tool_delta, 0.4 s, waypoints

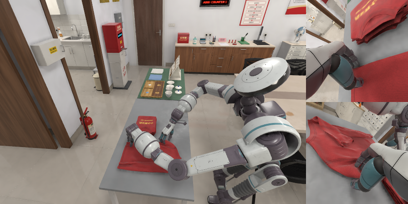R 94 1052 974, -8 99 -6, -79 -10 -61, 46, tips 21 25 153, 30 91 154, 5 91 155. L -221 1050 957, -20 97 -12, 22 -8 -97, 45, tips 21 -25 153, 30 -90 155, 5 -91 154. Base. Camera 1075, -1 55 83, 100 2 0

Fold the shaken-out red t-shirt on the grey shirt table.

R499500503500500500486t501513498i500493499m500495499 L500500505499500500484t501485498i500508499m501505499 B500500500
